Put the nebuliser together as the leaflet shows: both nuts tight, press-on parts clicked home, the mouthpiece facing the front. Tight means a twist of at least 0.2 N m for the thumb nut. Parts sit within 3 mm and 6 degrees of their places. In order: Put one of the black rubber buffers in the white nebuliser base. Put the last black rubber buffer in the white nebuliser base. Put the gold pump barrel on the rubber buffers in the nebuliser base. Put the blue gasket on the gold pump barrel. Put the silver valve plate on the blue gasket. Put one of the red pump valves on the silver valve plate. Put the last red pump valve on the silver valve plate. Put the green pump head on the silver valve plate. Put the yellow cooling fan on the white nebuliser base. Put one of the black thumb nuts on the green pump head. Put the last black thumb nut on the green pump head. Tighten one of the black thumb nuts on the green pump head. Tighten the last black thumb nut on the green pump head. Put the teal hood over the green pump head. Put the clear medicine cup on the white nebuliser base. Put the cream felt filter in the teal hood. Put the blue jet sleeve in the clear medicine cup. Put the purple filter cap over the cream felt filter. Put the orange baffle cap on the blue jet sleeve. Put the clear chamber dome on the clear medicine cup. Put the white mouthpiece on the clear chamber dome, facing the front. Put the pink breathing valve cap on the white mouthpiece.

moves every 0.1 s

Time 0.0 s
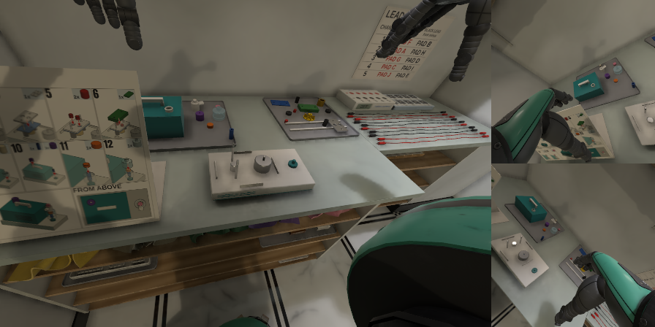C542 R572510335500600500450500587096t515488623i521606624m504606625r487607622l472604602e613533284 L461507321500600500549500413096t515512623i521394624m504394625r487393622l472396602e418506256 E469533

hold
L492499498e492497494
L480499495e481492486
L463498490e469487472
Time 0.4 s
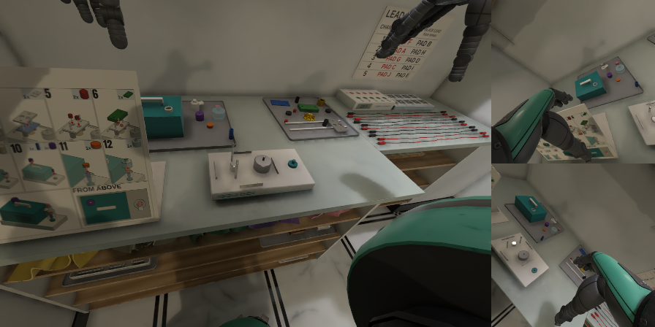C542 R572510335500600500450500587096t515488623i521606624m504606625r487607622l472604602e613533284 L456507320500600500549500413096t515512623i521394624m504394625r487393622l472396602e415505253 E469533

L448497486e462481460
L438496484e460482451
L436495483e465490454
L437496483e470503462
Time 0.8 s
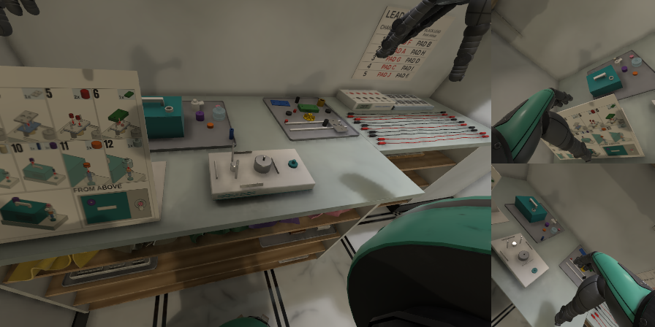C542 R572510335500600500450500587096t515488623i521606624m504606625r487607622l472604602e614533285 L431506314500600500549500413096t515512623i521394624m504394625r487393622l472396602e399499235 E469533

L437497483e474511468
L436497484e478511470
L436496484
R500499499 L436496483
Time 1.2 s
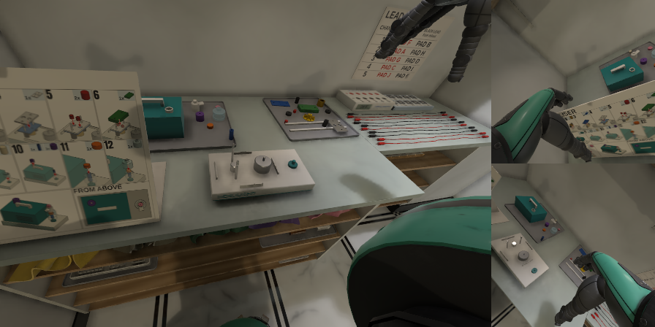C542 R572510335500600500450500587096t515488623i521606624m504606625r487607622l472604602e614533284 L405505307501600500549500413096t515512623i521394624m504394625r487393622l472396602e390503222 E469533

L436496483
L439496484499499501500
L443497485
L454498488
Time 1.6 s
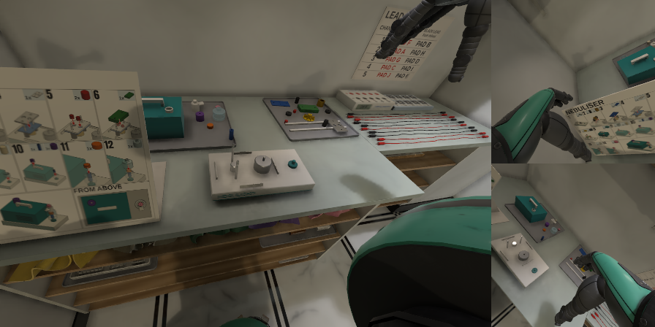C542 R572510335500600500450500587096t515488623i521606624m504606625r487607622l472604602e614533284 L380503300500600500550499413096t515512623i521394624m504394625r487393622l472396602e385507214 E469533

L467498491e498499490
L481498495e499499493
L492499498
hold
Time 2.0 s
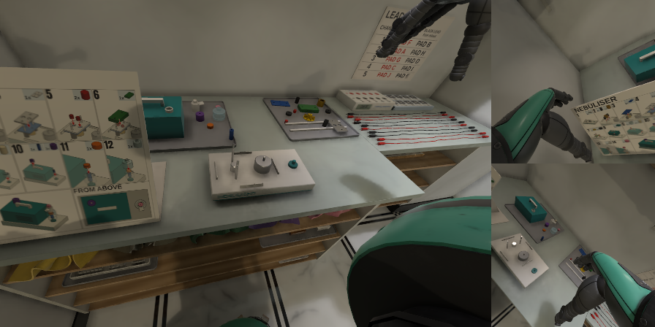C542 R572510335500600500450500587096t515488623i521606624m504606625r487607622l472604602e613533284 L373503298500600500550500413096t515512623i521394624m504394625r487393622l472396602e385507211 E469533

L501501499500500500500
hold
Rm500498500
Ri498500500m500481499r500489501l500498501 L500500500
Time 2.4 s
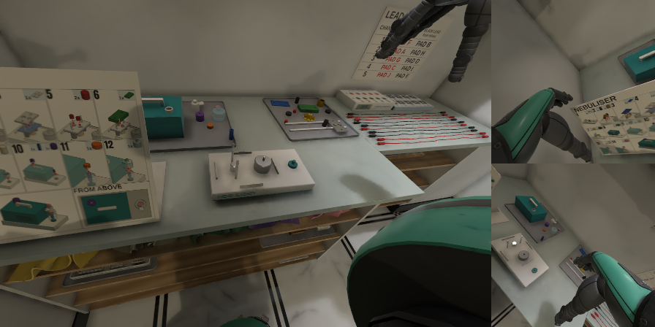C542 R572510335500600500450500587096t515488623i521606624m504605625r487606622l472604602e614533284 L374503298500600500550500413096t515512623i521394624m504394625r487393622l472396602e385507211 E469533

Ri496500500m500456485r500458494l502476507
Ri495500500m502444462r502436467l506446496
Rm502458456r503448447l507438468
Ri498500500m502482468r502475456l504462454
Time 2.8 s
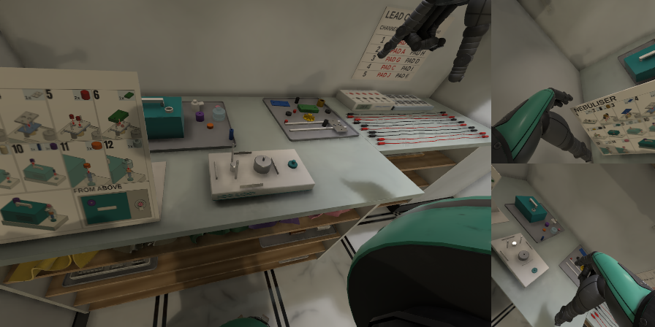C542 R572510335500600500450500587072t515488623i516604624m506545585r490540581l478542587e613533284 L374503298500600500550500413096t515512623i521394624m504394625r487393622l472396602e385507211 E469533

Rm501496486r501496479l502488462
Rm500499494l500500484
Rm500500496r500501495l501500495
Rm500500497l500500498 B500498501
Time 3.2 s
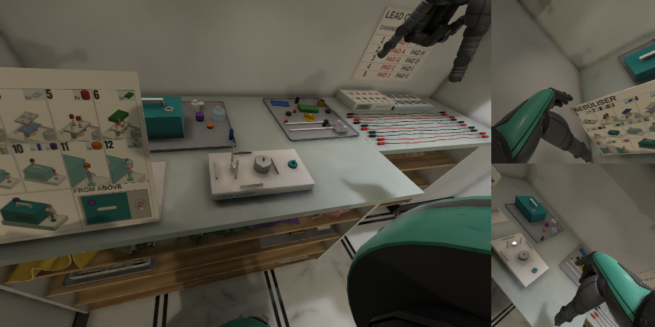C542 R572510335500600500450500587072t515488623i516605624m506544575r490540568l479539561e613533284 L374503298500600500550500413096t515512623i521394624m504394625r487393622l472396602e385507211 E469533

Rr500500498 B499493502
Rr500500499 B498486505
B497479507
Rr500501499 B496471509
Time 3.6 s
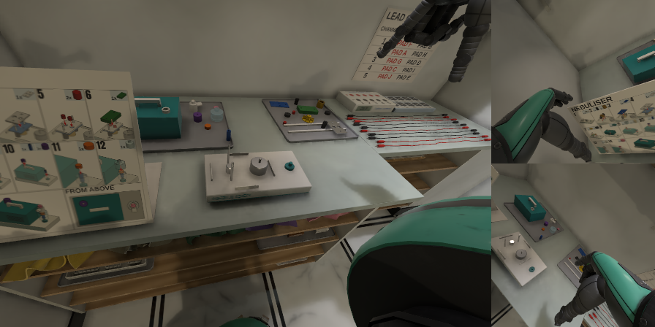C542 R572510335500600500450500587072t515488623i516605624m506544575r490540567l478539560e613533284 L374503298500600500550500413096t515512623i521394624m504394625r487393622l472396602e384507211 E469533

B495465511
B494459514
B494454516
B493449517
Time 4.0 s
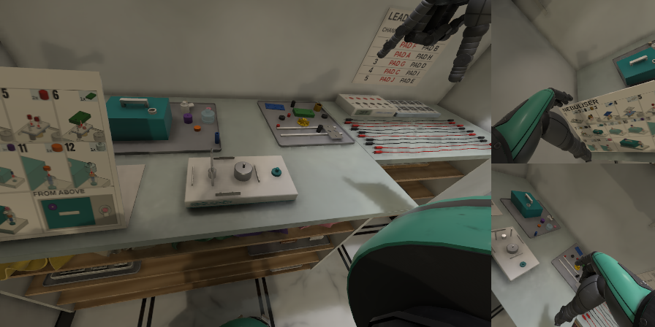C542 R572510335500600500450500587072t515488623i516605624m506544575r490540566l478539560e612533283 L374503298500600500550500413096t515512623i521394624m504394625r487393622l472396602e383507211 E469533

B493446518
B492443518
B492442519
B492441520
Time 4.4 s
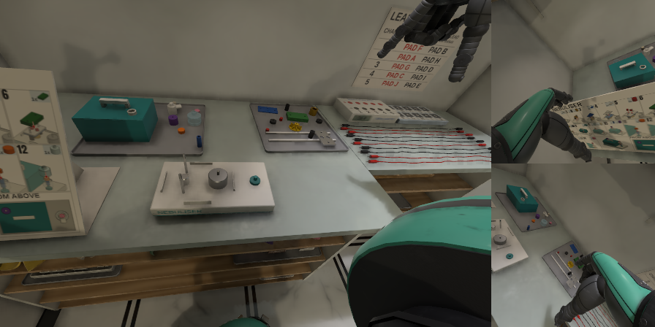C542 R572510335500600500450500587072t515488623i516605624m506544575r490540566l478539560e611533283 L374503298500600500550500413096t515512623i521394624m504394625r487393622l472396602e382507211 E469533

B492440520
L499500500 B492441519
B493444519
B493447518
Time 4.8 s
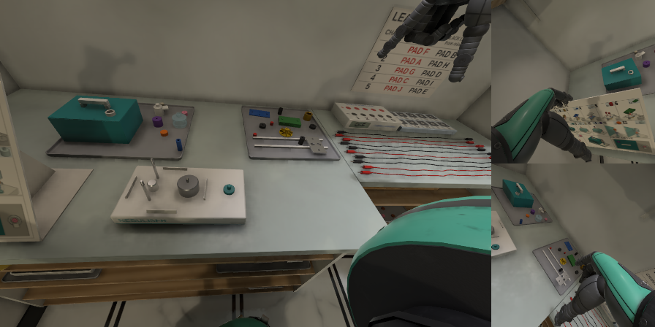C542 R572510335500600500450500587072t515488623i516605624m506544575r490540566l478539560e611533283 L374503298500600500550500413096t515512623i521394624m504394625r487393622l472396602e382507211 E469533

B493450516
B494455515
B495460513
B495466511
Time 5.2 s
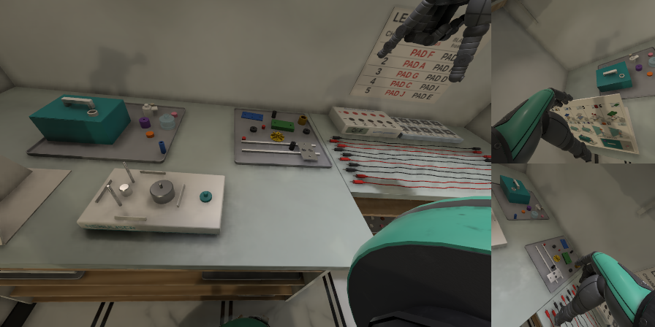C542 R572510335500600500450500587072t515488623i516605624m506544575r490540566l478539560e612533283 L374503298500600500550500413096t515512623i521394624m504394625r487393622l472396602e382507211 E469533

B496473509
B497480507
B498487504
hold
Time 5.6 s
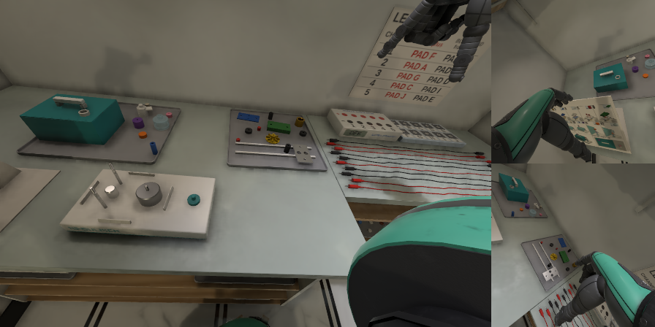C542 R572510335500600500450500587072t515488623i516605624m506544575r490540566l478539560e613533284 L374503298500600500550500413096t515512623i521394624m504394625r487393622l472396602e384507211 E469533

hold
hold
hold
hold
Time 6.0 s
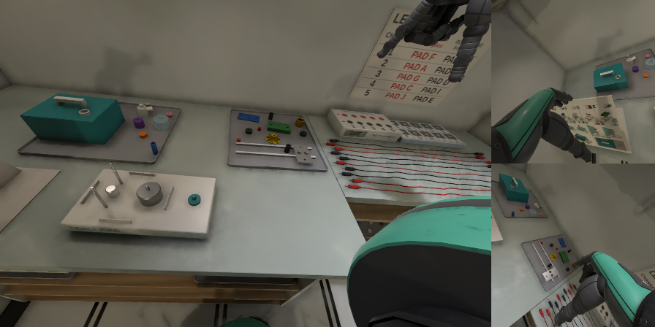C542 R572510335500600500450500587072t515488623i516605624m506544575r490540566l478539560e614533284 L374503298500600500550500413096t515512623i521394624m504394625r487393622l472396602e385507211 E469533

hold
hold
hold
R495511506500501500500t500503501i500498501
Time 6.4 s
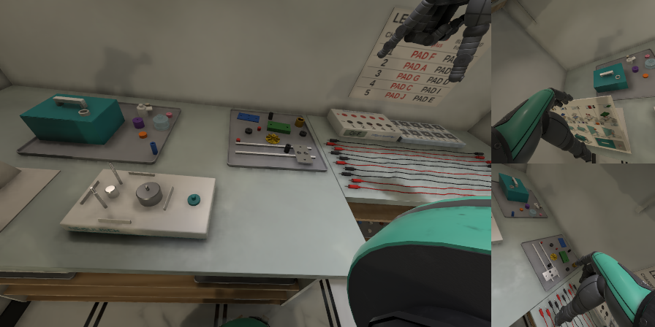C542 R572510335500600500450500587072t515488623i516605624m506544575r490540566l478539560e614533284 L374503298500600500550500413096t515512623i521394624m504394625r487393622l472396602e385507211 E469533

R489525513500502500500t500508501i500492501
R483541521500503500500t500511501i500489501
R479551527500505500500t500512501i500488501
R476557530500506500500t500512500i500487500
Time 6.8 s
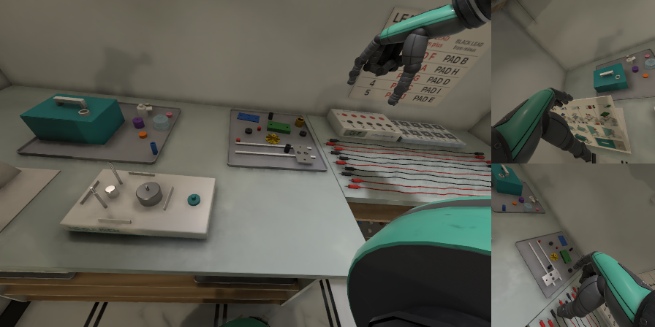C542 R565528344500600499455501589053t515500625i516592625m506544575r490540566l478539560e614539282 L374503298500600500550500413096t515512623i521394624m504394625r487393622l472396602e385507211 E469533

R475558530500507501500t500512500i500487500
R475558530501508501500t500511500i500488500
R475558530501508501500t500512500i500488500e502500496
R475558530501508500500t500511500i500488500e502493500
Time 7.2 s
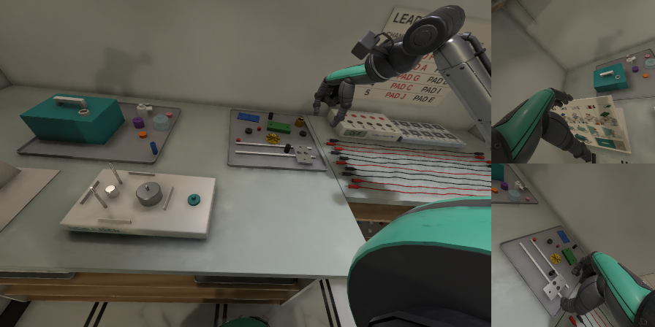C542 R554552356500600499464501593031t515515625i516576625m506544575r490540566l478539560e615542279 L374503298500600500550500413096t515512623i521394624m504394625r487393622l472396602e385507211 E469533

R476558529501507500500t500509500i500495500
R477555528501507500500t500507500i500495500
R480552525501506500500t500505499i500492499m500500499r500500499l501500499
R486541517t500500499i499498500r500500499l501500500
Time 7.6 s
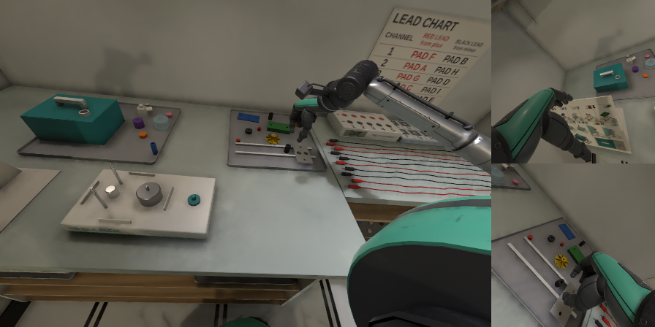C542 R546574367501600499472501596018t515523624i516568625m506544574r490540566l479539559e613536285 L373503298500600500550500413096t515512623i521394624m504394625r487393622l472396602e385507211 E469533

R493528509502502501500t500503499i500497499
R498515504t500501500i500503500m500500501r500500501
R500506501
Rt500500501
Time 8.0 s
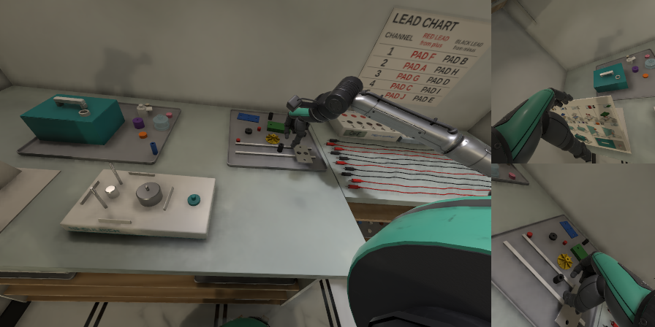C542 R544580368500600500473500596018t515524624i516570625m506544575r490540566l479539560e612535286 L373503298500600500550500413096t515512623i521394624m504394625r487393622l472396602e385507211 E469533

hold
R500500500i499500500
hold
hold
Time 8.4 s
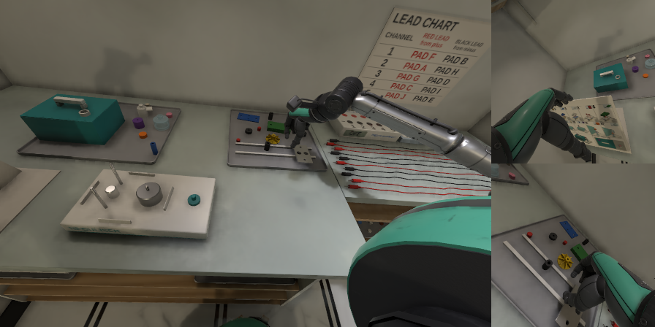C542 R544580368500600500473500596018t515524625i515570625m506544575r490540567l479539560e612536286 L373503298500600500550500413096t515512623i521394624m504394625r487393622l472396602e385507211 E469533

hold
hold
R490498500500496500500
R478497500500492500500
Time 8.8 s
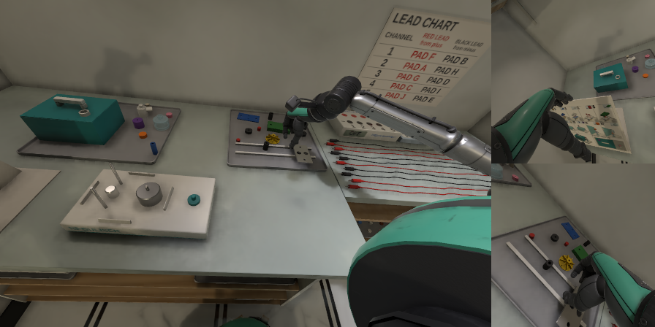C542 R542580368499600500470500595018t515524625i515570625m506544575r490540567l479539560e612535287 L373503298500600500550500413096t515512623i521394624m504394625r487393622l472396602e384507211 E469533

R467496501500486499500
R464497501500483499500
R470500501500485500500
R481504500500491501500
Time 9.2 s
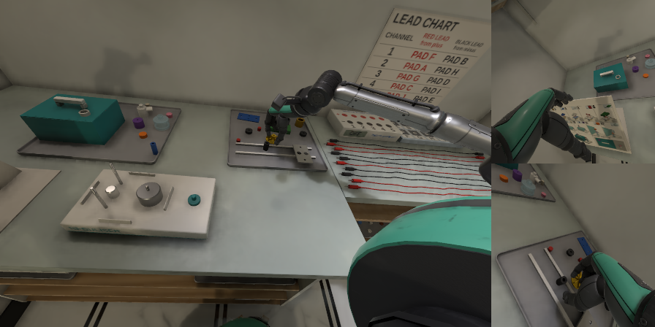C542 R529580369500600500451500587018t515524625i515570625m506544575r490540567l479539560e608527294 L373503298500600500550500413096t515512623i521394624m504394625r487393622l472396602e385507211 E469533

R491504500500496501500
R497503500
R500501500500499500500
hold
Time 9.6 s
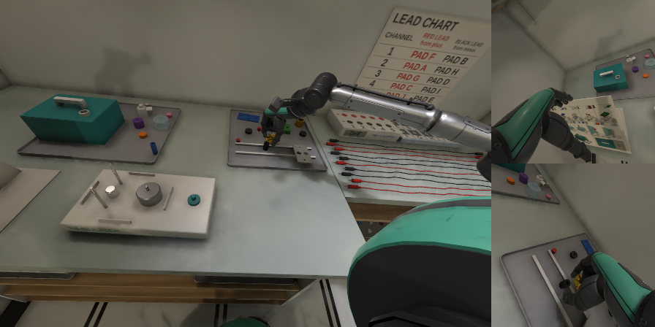C542 R528581369500600500449500586018t515524625i515570625m506544575r490540567l479539560e606526296 L373503298500600500550500413096t515512623i521394624m504394625r487393622l472396602e385507211 E469533

hold
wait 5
R499505503
R498510506500500501500
R498513505
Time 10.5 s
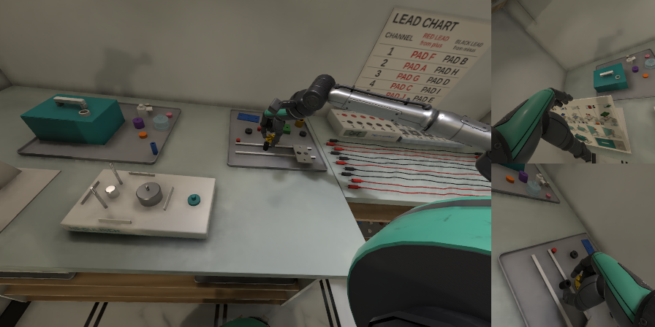C542 R527583370500600500449500586018t515524625i515570625m506544575r490540567l479539560e606525296 L373503298500600500550500413096t515512623i521394624m504394625r487393622l472396602e385507211 E469533

R499512502
R500508500
hold
R500500500
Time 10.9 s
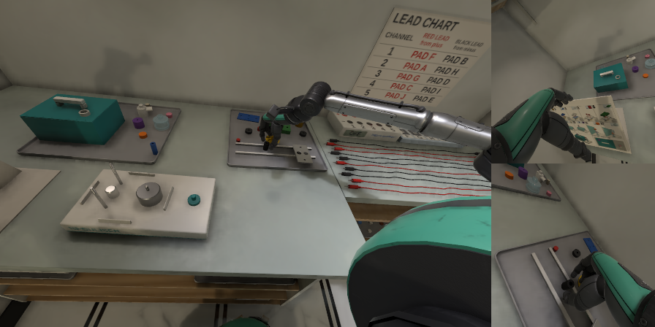C542 R527586371499600500449500586018t515524625i515570625m506544575r490540567l479539560e605525297 L373503298500600500550500413096t515512623i521394624m504394625r487393622l472396602e385507211 E469533

hold
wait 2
Rt500506500i500496501
hold
Rt500506500i500495500
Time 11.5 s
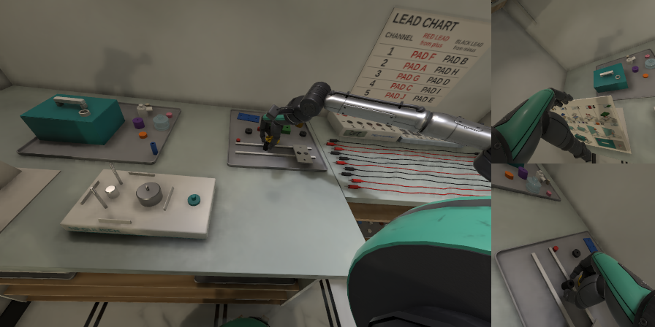C542 R527586371499600500449500586012t515529625i515567626m506544575r490540567l479539560e605525297 L373503298500600500550500413096t515512623i521394624m504394625r487393622l472396602e385507211 E469533

Rt500505500i501493500
Rt500505500i501493500
Rt500505500i501494500
Rt500501499i500497499
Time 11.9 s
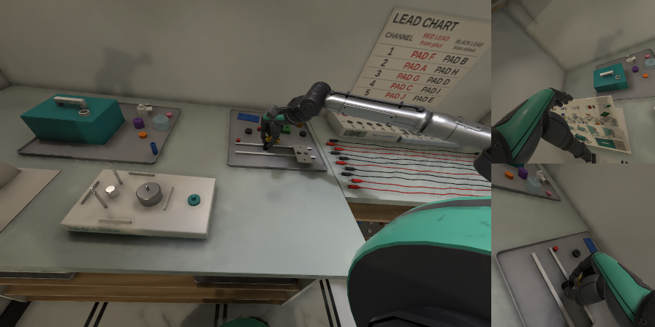C542 R527586371499600500449500586006t515532625i516562626m506544575r490540567l479539560e605525297 L373503298500600500550500413096t515512623i521394624m504394625r487393622l472396602e385507211 E469533

Rt500506498i500493498m500500499r500500499l500500499
Rt500510496i501489496m500500497r500500497l500500498
Rt501513496i502488496l501500497
Rm500500497r500500497
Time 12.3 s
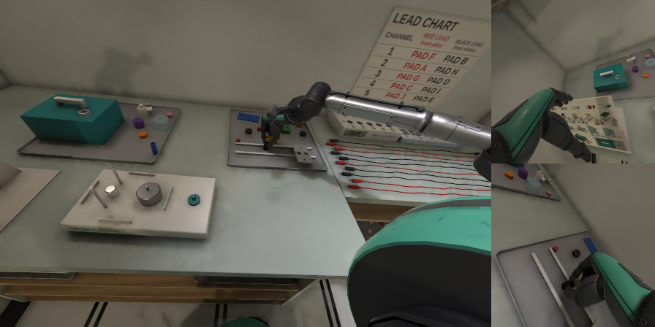C542 R527586371499600500449500586005t515533624i516560625m506544572r490540564l479539557e605525297 L373503298500600500550500413096t515512623i521394624m504394625r487393622l472396602e385507211 E469533

Rm500500497r500500497l501500497
Rm500500497r500500497
Rm500500497r500500497l500500498
Rm500500497r500500497l500500498
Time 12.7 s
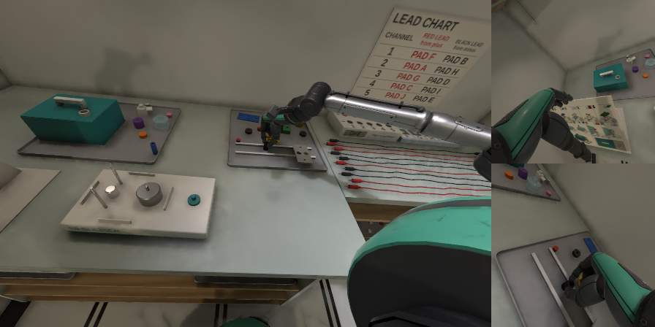C542 R527586371499600500449500586005t515533624i516560625m506544569r490540561l479539555e605525297 L373503298500600500550500413096t515512623i521394624m504394625r487393622l472396602e385507211 E469533

R500494499
R500484499m500500497r500501497l500501498
R503470495500496500500
R507459487500490500500m500500497
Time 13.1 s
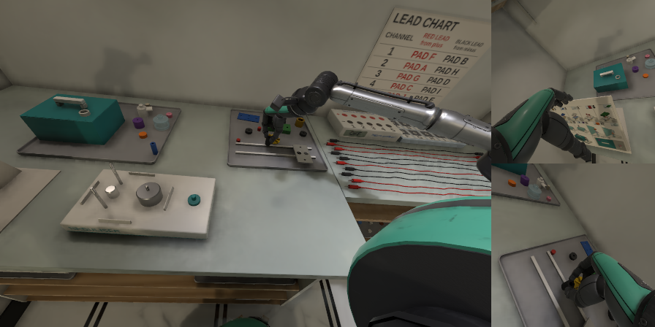C542 R528578369499600500446499584005t515533624i516560625m507544565r491541558l479540552e606526296 L373503298500600500550500413096t515512623i521394624m504394625r487393622l472396602e385507211 E469533

R512454477500485500500m500500497r499501499l500501499
R518456468499481499500
R521461464499481499500
R521468465499483499500t502512496m500501499r500501499l500501499e510519481
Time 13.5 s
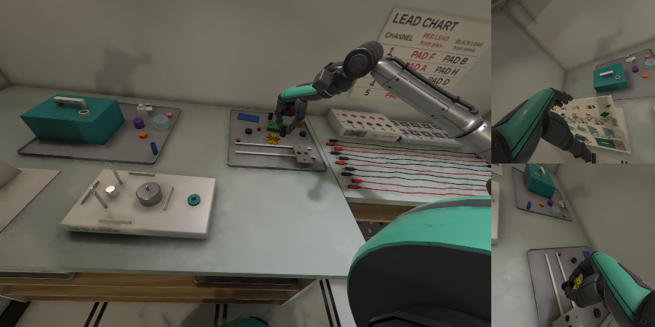C542 R535561357499600501427499569005t515533624i516560625m507544563r490541557l478541552e612534288 L373503298500600500550500413096t515512623i521394624m504394625r487393622l472396602e385507211 E469533

R517476470499487499500
R513484477499491499500
R508490486
R504496494
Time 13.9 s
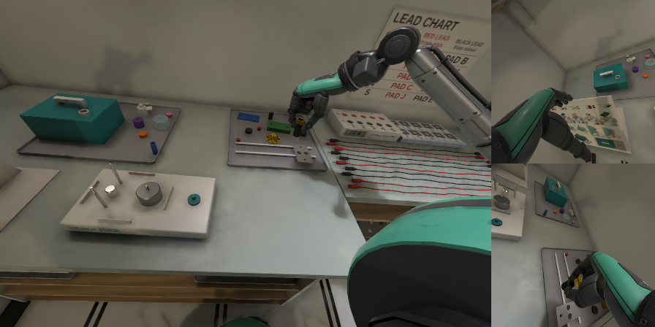C542 R539554349500600501421499561005t515533624i516560626m507545562r490542556l478542551e614539282 L374503298500600500550500413096t515512623i521394624m504394625r487393622l472396602e385507211 E469533

R501499498
hold
hold
hold
Re497507503
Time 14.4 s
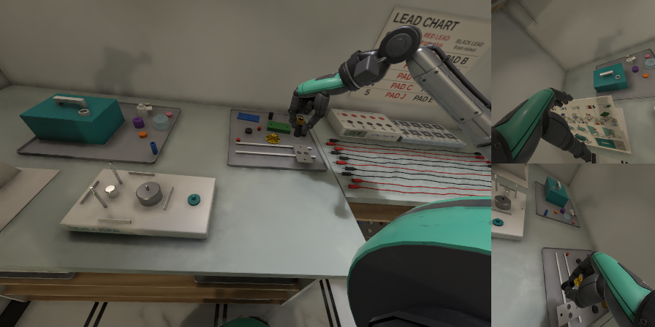C542 R540554349500600500421500561005t515533624i516560626m507545562r490542556l478542551e614539282 L374503298500600500550500413096t515512623i521394624m504394625r487393622l472396602e385507211 E469533

R501499500e495512505
Re494516505
R501500500e493516505
Re492517506
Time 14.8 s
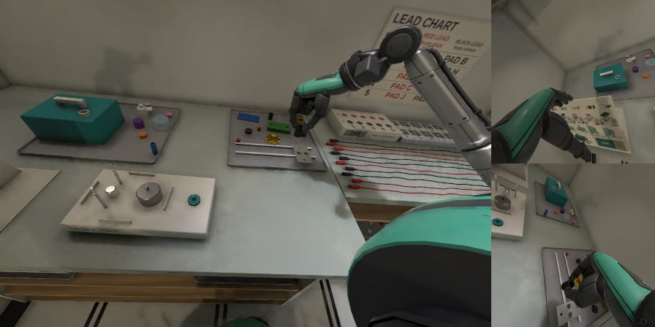C542 R539555349500600500420500561005t515533624i516560626m507545562r490542556l478542551e612546284 L373503298500600500550500413096t515512623i521394624m504394625r487393622l472396602e385507211 E469533

Re490519507
R501500500e488522508
Re486522509
Re483524509
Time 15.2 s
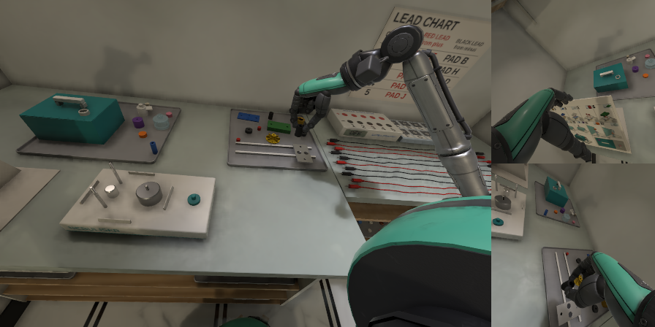C542 R540554349500600500420500560005t515533624i516560626m507545562r490542556l478542551e607554287 L374503298500600500550500413096t515512623i521394624m504394625r487393622l472396602e385507211 E469533

Re480525510
Re477525511
Re477523511
hold
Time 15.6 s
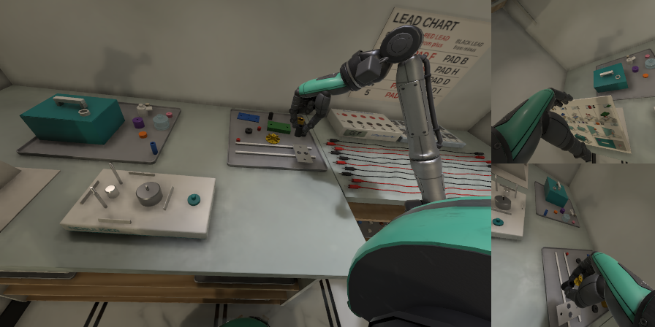C542 R539554349499600500420500560005t515533624i516560626m507545562r490542556l478542551e598564291 L374503298500600500550500413096t515512623i521394624m504394625r487393622l472396602e385507211 E469533

hold
hold
R487500495500498500500e506491500
R471500491500496500500e507484504
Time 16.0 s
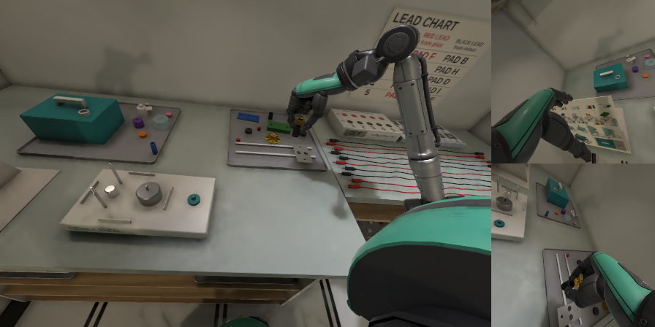C542 R536555348500600500419500559005t515533624i516560626m507545562r490542556l478542551e598564292 L374503298500600500550500413096t515512623i521394624m504394625r487393622l472396602e384507211 E469533

R453500486500492499500
R441499484500489500500
R435499482500486501500e483483528
R434499481500483501500e467496532
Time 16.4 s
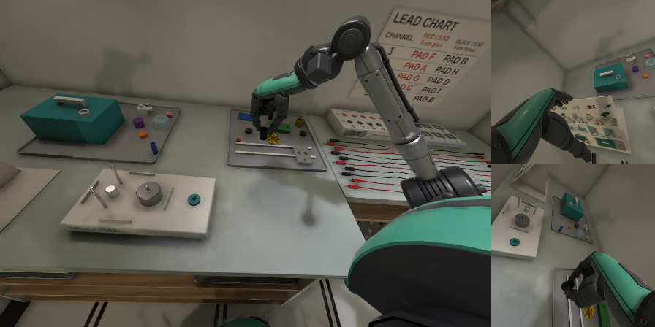C542 R512554341501600500410501544005t515533624i516560626m507545562r490542556l478542551e596554300 L374503298500600500550500413096t515512623i521394624m504394625r487393622l472396602e385507211 E469533

R433499481500481501500e452506533
R431499481500480501500
R431499480500479502500
R431499480500479502500
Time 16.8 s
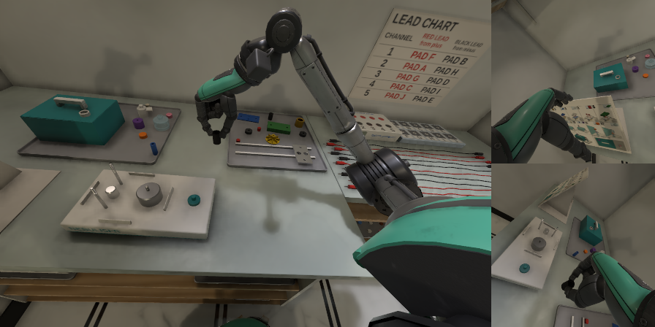C542 R484555333501600500401501517005t515533624i516560626m507545562r490542556l478542551e574557313 L373503298500600500550500413096t515512623i521394624m504394625r487393622l472396602e385507211 E469533

R431499480500479501500
R431499480500480501500
R431499480500481501500
R432499480501483501500
